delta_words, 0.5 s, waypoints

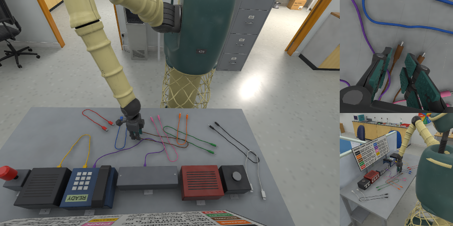R -140 733 449, 0 100 0, 11 0 99, 27. Base. Camera 1593, 5 77 64, 100 -6 0

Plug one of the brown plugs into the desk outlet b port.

R left 8 down 21 cw 4 close 5 B500500500
